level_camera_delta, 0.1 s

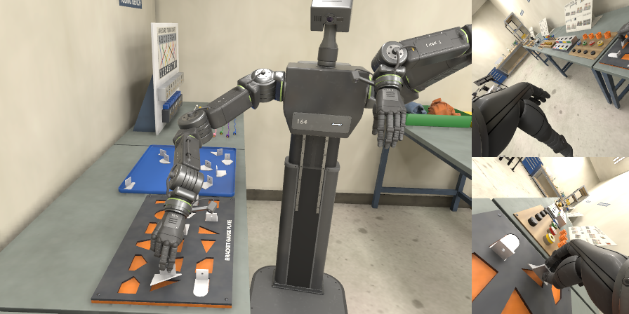R -137 519 668, -21 96 -18, -5 -19 -98, 0, tips 12 34 104, 20 45 105, 5 45 105, -8 36 47, -18 35 43. L 357 247 830, 0 100 0, 18 0 98, 81, tips 13 10 103, 18 -89 104, 3 -90 105, -11 -90 102, -24 -88 86. Base. Camera 571, 1 35 94, 100 -4 0

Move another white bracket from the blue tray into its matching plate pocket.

R500500500500500500500t501512495i499494498m500493496r500500500l500500500 L500500500 B500500500
